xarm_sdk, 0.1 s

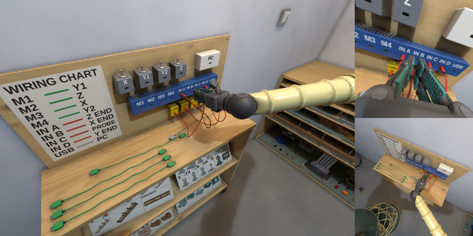R 741 -325 1010, 96 -1 -30, 0 -100 1, 11. Camera 278 96 1387, 64 -42 -64, -55 -84 1
arm.set_servo_cartesian([740.6, -325.4, 1009.9, 177.1, -72.8, 2.6])
arm.set_gripper_position(81)

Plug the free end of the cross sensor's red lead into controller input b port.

arm.set_servo_cartesian([752.7, -334.8, 1004.4, 177.6, -73.2, 0.4])
arm.set_gripper_position(0)
